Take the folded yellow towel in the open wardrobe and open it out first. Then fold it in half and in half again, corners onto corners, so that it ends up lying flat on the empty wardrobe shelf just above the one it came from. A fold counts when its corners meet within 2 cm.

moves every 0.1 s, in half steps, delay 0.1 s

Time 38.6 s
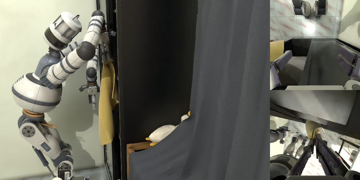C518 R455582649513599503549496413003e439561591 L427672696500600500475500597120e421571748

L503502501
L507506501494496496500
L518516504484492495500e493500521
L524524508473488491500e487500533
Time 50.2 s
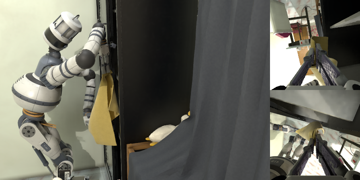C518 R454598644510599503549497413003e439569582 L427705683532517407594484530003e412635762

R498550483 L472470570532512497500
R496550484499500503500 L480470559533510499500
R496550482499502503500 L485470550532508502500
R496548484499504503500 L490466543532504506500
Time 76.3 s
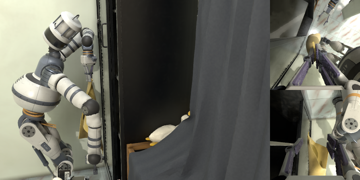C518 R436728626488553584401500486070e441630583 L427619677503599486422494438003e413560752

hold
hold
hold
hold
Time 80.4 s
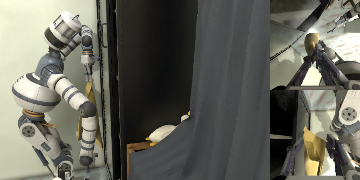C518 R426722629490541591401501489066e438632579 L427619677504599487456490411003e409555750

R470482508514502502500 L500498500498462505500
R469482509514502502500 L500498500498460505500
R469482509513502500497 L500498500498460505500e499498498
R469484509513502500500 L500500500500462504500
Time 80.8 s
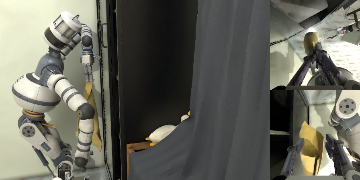C518 R420719631491532594400500491063e435634578 L427619677504599486482487403003e407552750

R472484507512502501500 L500500500500464504500e504504500
R480490505508502503500 L500500500500476504500
hold
L500500500500498500500
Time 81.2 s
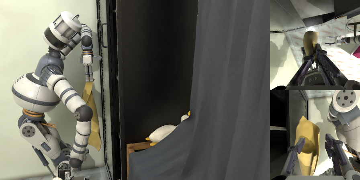C518 R414716632493525597400500492060e433636577 L427619677504599487505487401003e408553750

L500500500
hold
hold
hold
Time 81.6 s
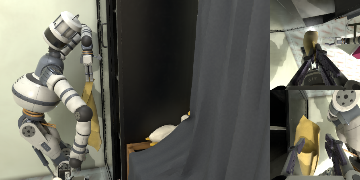C518 R414716632493524597400500493060e433636577 L427619677504599487505487401003e408553750

hold
hold
hold
hold
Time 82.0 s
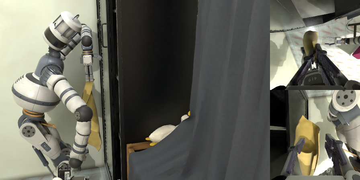C518 R414716632493524597400500493060e433636577 L427619677504599487505487401003e408553750

hold
hold
hold
hold
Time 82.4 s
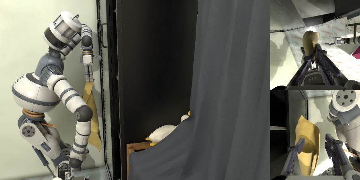C518 R414716632493524597400500493060e433636577 L427619677504599487505487401003e408553750

hold
hold
hold
R493494521497500499497
R484488544497500499495
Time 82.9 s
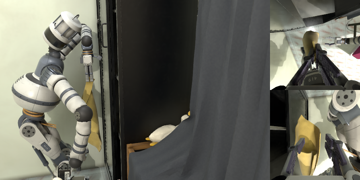C518 R414716632493525597400500493060e433636577 L427619677504599487505487401003e408553750

R479484557496500500500e507488496
R480484555496502500500
R482484554496502500500
R481482556496500500496
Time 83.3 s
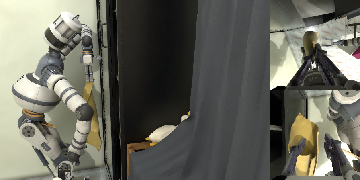C518 R410713643494528596400500494055e434634577 L427619677504599487505487401003e408553750

R481484556496500500500
R481484552496500500500
R487490533
hold
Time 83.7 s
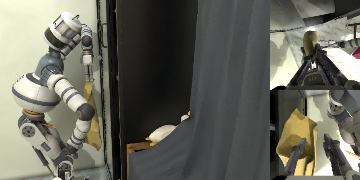C518 R407710654494531595400500494050e436634578 L427619677504599487505487401003e408553750

hold
R500500500
hold
hold
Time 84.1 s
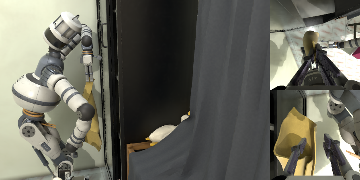C518 R406710654494531595400500494050e436634578 L427619677504599487505487401003e408553750

hold
hold
hold
R497506521
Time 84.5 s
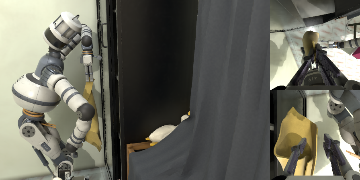C518 R406710654494531595400500494050e436634578 L427619677504599487505487401003e408553750

R495514545
R495518554
R496516547
R497514535
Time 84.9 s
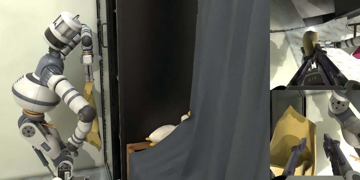C518 R406713663494530595400500494050e436638582 L427619677504599487505487401003e408553750

R497510526
R499506516
hold
R500500500
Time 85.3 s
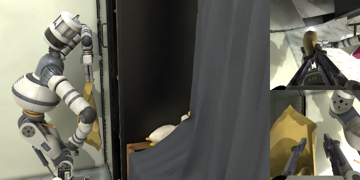C518 R405714667494530595400500494050e437641586 L427619677504599487505487401003e408553750

R500500500500500500489
Re494500492
R500500500
hold
hold
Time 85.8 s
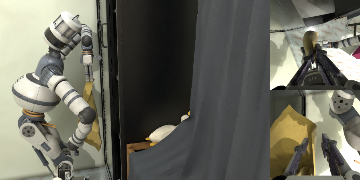C518 R405714667494530595400500494039e436641585 L427619677504599487505487401003e408553750

R500500500500500500487
hold
hold
hold
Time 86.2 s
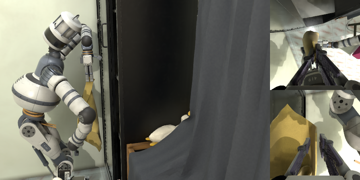C518 R405714667494531595400500494026e436641585 L427619677504599487505487401003e408553750

R500500500500500500486
hold
hold
hold
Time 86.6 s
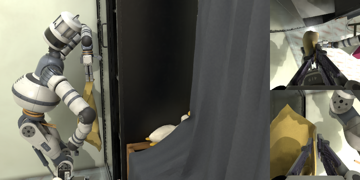C518 R405714667494530595400500494012e436641585 L427619677504599487505487401003e408553750

R500500500500500500488
hold
hold
hold
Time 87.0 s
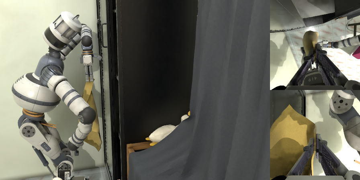C518 R405714667494530595400500494003e436641585 L427619677504599487505487401003e408553750

hold
hold
hold
hold
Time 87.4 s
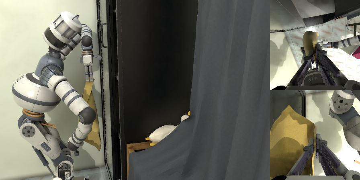C518 R405714667494530595400500494003e436641585 L427619677504599487505487401003e408553750

hold
hold
hold
hold
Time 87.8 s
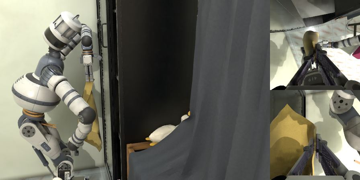C518 R405714667494531595400500494003e436641585 L427619677504599487505487401003e408553750

hold
hold
hold
hold
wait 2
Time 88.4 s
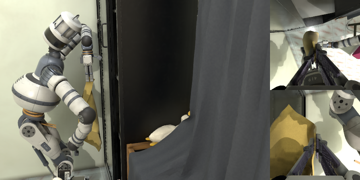C518 R405714667494531595400500494003e436641585 L427619677504599487505487401003e408553750

hold
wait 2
R542498495487498496500 L498502510499484503500
R581494488474496493500 L497506517500468504500e496504515
R600492486466494490500 L498510523499460507500e500512522
